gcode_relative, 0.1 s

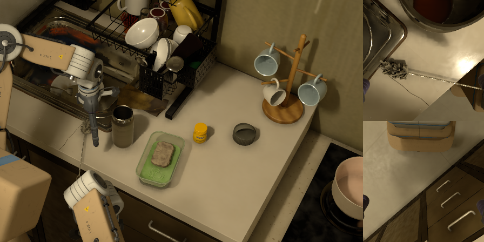R 283 28 969, 0 0 -100, 0 100 0, 126, tips 0 -74 146, 0 74 147. L 326 479 939, 0 0 -100, 0 -100 0, 126, tips 0 75 146, 0 -74 147. Camera 163 -706 2340, 23 61 -76, 96 -28 7

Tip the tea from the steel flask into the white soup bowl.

G4 P0
